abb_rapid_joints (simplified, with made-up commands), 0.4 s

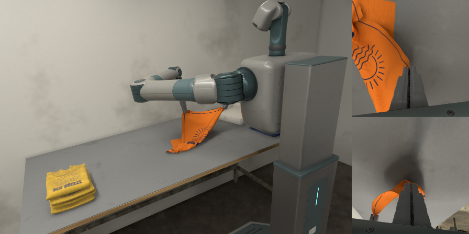R joints 56 49 -54 118 90 -74 -31, 538 -127 167, 4 60 -80, -100 0 -5, 2. L joints 84 33 -82 95 90 -82 -29, 645 108 168, 3 -22 -97, 100 0 3, 2. Torso joints 721. Base. Camera -636 835 665, 84 -43 -34, -48 -87 -8
T_ROB_R: MoveAbsJ [56.2,48.7,-54.1,117.6,90.4,-74.4,-31.0], v10, fine, tool0;
T_ROB_R: g_MoveTo 1.8;
T_ROB_L: MoveAbsJ [83.6,33.0,-82.4,95.1,89.6,-82.4,-28.5], v10, fine, tool0;
T_ROB_L: g_MoveTo 1.9;
Set_torso [721.3];
Set_base [0.0,0.0,0.0];

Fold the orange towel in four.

T_ROB_R: MoveAbsJ [62.7,44.4,-52.4,112.6,93.5,-77.8,-30.5], v200, fine, tool0;
T_ROB_R: g_MoveTo 0.0;
T_ROB_L: MoveAbsJ [82.2,43.5,-74.4,99.5,98.2,-78.4,-36.0], v200, fine, tool0;
T_ROB_L: g_MoveTo 0.0;
Set_base [0.0,-0.1,0.0];
